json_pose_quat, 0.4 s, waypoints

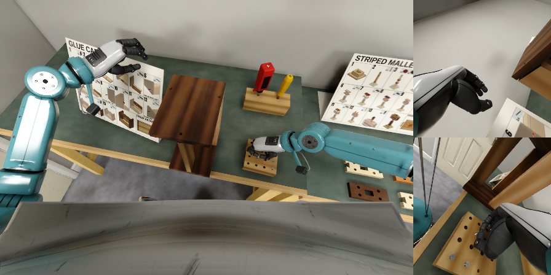R 350 -194 848, -1 0 -100, 37 93 -1, 0, tips 18 37 106, 19 54 107, 7 44 68. L 532 194 1125, 63 -42 -65, -32 62 -72, 21, tips 15 -29 124, 21 -64 126, 4 -65 125. Base. Head 0 62. Camera 95 0 1480, 47 0 -88, 0 -100 0
{"right": {"position": [0.350, -0.194, 0.848], "rotation": [0.003, -0.189, -0.982, 0.003], "gripper": 0.000, "thumb": [0.018, 0.037, 0.106], "index": [0.019, 0.054, 0.107], "middle": [0.007, 0.044, 0.068]}, "left": {"position": [0.532, 0.194, 1.125], "rotation": [0.257, -0.286, 0.862, -0.330], "gripper": 0.021, "thumb": [0.015, -0.029, 0.124], "index": [0.021, -0.064, 0.126], "middle": [0.004, -0.065, 0.125]}, "base": [0.000, 0.000, 0.000], "head": [0.000, 1.084]}

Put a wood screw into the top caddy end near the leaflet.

{"right": {"position": [0.350, -0.194, 0.857], "thumb": [0.018, 0.038, 0.105], "index": [0.020, 0.051, 0.106]}, "left": {"position": [0.532, 0.193, 1.125], "thumb": [0.015, -0.028, 0.125]}}
